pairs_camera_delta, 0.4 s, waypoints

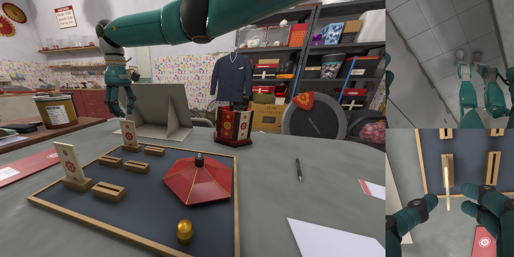R -247 -62 466, 0 94 34, -28 32 -90, 26, tips 0 -22 146, 12 21 147, -12 21 147. L -396 -45 -56, 0 94 34, 70 -25 67, 126, tips 0 75 145, 12 -74 147, -12 -74 147. Base. Head -46 20. Camera 271, 0 -94 -34

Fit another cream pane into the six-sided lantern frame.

R: position x=-2 y=+16 z=+10 rotation rx=+0.1 ry=+0.4 rz=+0.3 grip=-8 thumb thumb_x=+0 thumb_y=+5 thumb_z=-1 index index_x=+0 index_y=-3 index_z=+0 middle middle_x=+0 middle_y=-5 middle_z=-1 | L: position x=+0 y=+0 z=+0 | base forward=+0 left=+0 turn_left=+0.0
